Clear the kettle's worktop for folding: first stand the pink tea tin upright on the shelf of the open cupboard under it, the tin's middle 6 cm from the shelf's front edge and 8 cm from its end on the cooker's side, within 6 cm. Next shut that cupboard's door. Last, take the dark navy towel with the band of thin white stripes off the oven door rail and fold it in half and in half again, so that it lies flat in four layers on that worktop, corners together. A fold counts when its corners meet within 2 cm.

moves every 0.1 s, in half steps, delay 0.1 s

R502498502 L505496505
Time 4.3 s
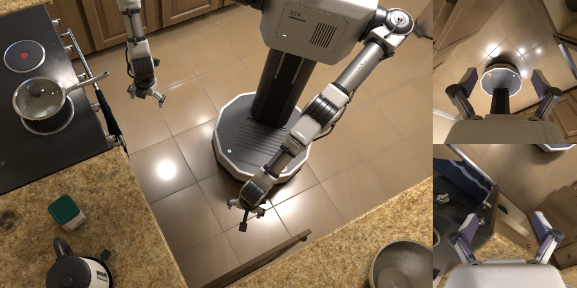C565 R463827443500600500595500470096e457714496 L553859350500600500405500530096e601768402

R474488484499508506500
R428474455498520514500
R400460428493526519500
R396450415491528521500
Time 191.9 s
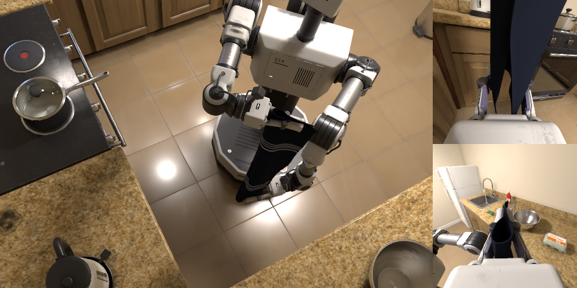C565 R569727370595500470470500405002e539728464 L558864369403500474474490596035e610787396

hold
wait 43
L502498502500500500490
hold
hold
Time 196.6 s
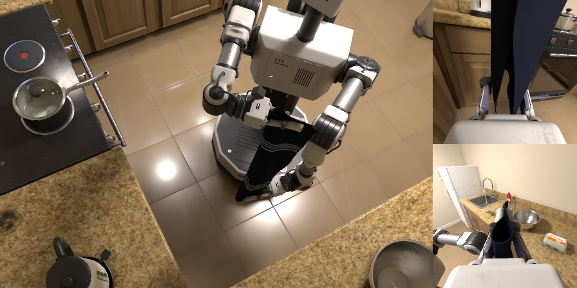C565 R569727370595500470470500405002e539728464 L558864369403500474474490596022e610787396

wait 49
L500488502498500500497
L500476502496502499500
L502466502496506499500
L502462502494508499500
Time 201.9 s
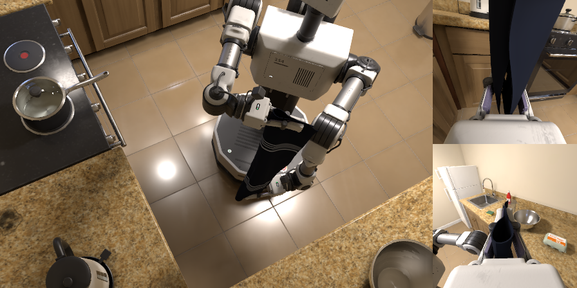C565 R569727370595500470470500405002e539728464 L558862369403500475475491596019e610785397

L501460504494510499500
L499458504494510499500
L500458502494510499500
L500458502492508499500
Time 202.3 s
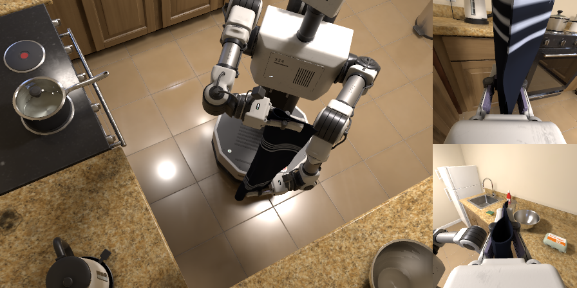C565 R569727370595500470470500405002e539728464 L558855369402500481481495598019e612778398

L502458502492508499500
L501462504494508499500
L501474504
hold
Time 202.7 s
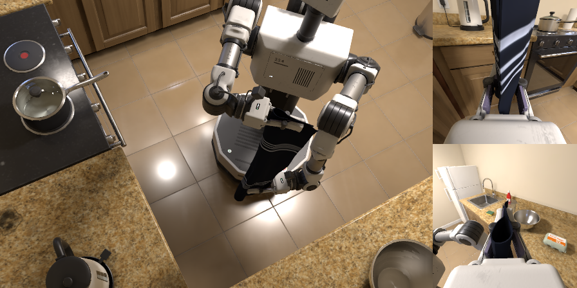C565 R569727370595500470470500405002e539728464 L558847369401500486486499599019e614771400

L500498502500502500500
hold
hold
hold
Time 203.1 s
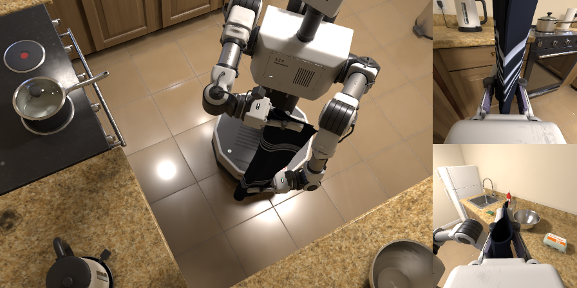C565 R569727370595500469469500405002e539728464 L557845369401500488488500599019e614770401

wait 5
L502498502500500502490
L502498502500500502490
L502498502500500500491
hold
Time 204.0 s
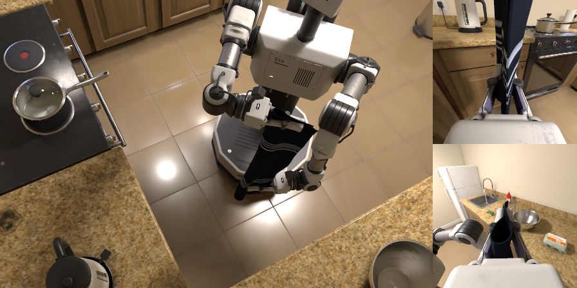C565 R569727370595500470470500405002e539728464 L558845369401500488488500599007e614770400

L502498502500500500495
hold
hold
hold
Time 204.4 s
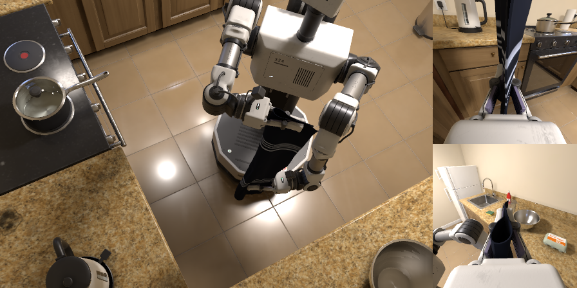C565 R569727370595500470470500405002e539728464 L558845369401500488488500599002e614770401

R500498502 L500498500
R497502491 L500492500512504502500
R493508483 L500484498524508504500
R492514474 L502478498530508503500
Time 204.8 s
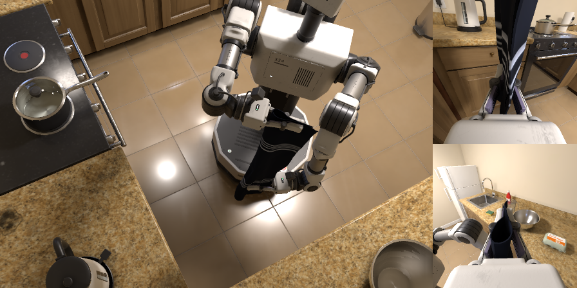C565 R569727370595500470470500405002e538728463 L558845369401500489489497599002e615770400

R490518472 L502476498532510503500
R488518474500500502500 L500474498534510503500
R488522474 L501474496534510503500
R488524472 L501472496532510503500
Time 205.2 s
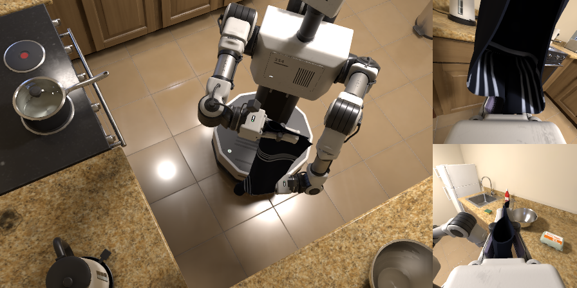C565 R566731364595501470470500405002e536732457 L558840368400500495495474596002e618767400

R486526470500502500500 L501472496532512503500
R485530465500502502500 L501468496534512503500
R483534463 L501466494534512501500
R482540461500500502500 L501464494534512501500
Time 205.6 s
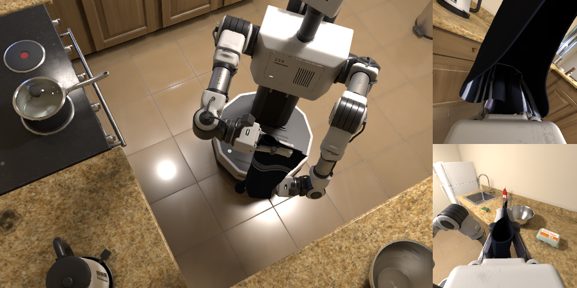C565 R563738356595502470470500405002e532738450 L557834367400498503504449586002e620765400

R480546459500500502500 L501462494534512501500
R480552459 L499460492536512501500
R482554461500502502500 L499458492536514500500
R483556465502502502500 L501460494535512499500
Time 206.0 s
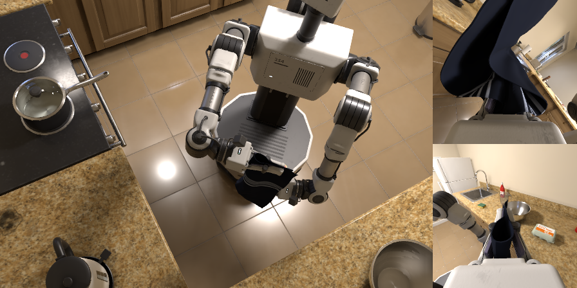C565 R558748346595503470470500405002e528747441 L557826365401496512511429569002e623762400

R486556472502500502500 L501462494533512499500
R487556478500500502500 L501464496535512497500
R489560480499500504500 L499464494535512497500
R490564484 L499464494535510497500
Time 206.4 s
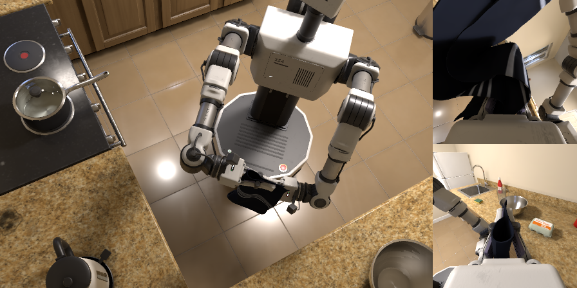C565 R555758341595505470470500405002e525756434 L557820363402495518514416552002e626760400

R490564486501502504500 L499466494535510497500
R490566488 L501468496533512495500
R493566491 L500470498531512495500
R495562493500500502500 L500474498529508496500
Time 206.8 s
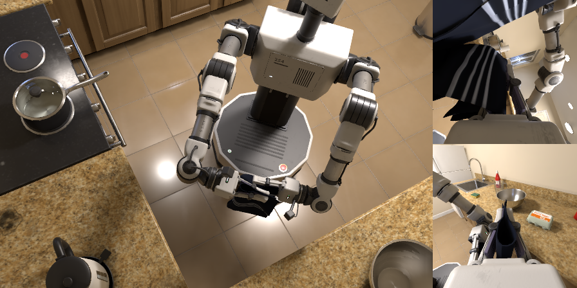C565 R553774336595507469469500405002e523763430 L557812362404493525514404525002e627759400

R497556495 L500478498525506496500
R498550502 L500482500521506495500
R501546504500500502500 L500484500517506496500
R503542507 L500486500515504496500
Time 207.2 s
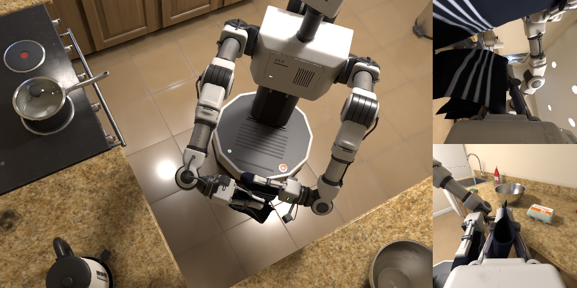C565 R552785335595508469469500405002e522768428 L556808361405491529511401508002e627758400

R503538509 L502490500513504496500
R502536510 L502492502510504498500
R504530513 L502492502509502497500
R504518511
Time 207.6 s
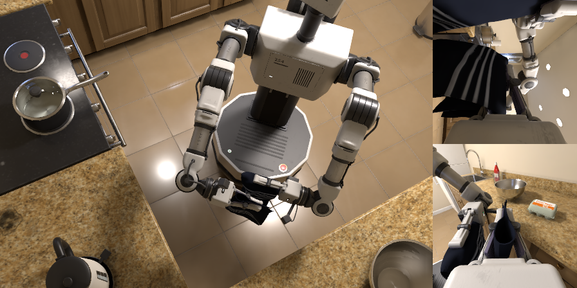C565 R552793336595508469469500405002e522769427 L556807361405491530509400500002e628758400

hold
R501498504
hold
hold
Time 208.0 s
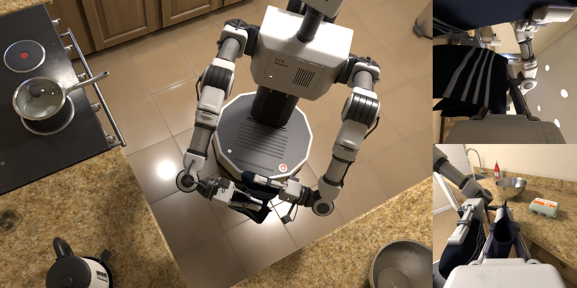C565 R552795337595509469469500405002e522768427 L556806361405491530508400498002e628758401

hold
hold
hold
hold
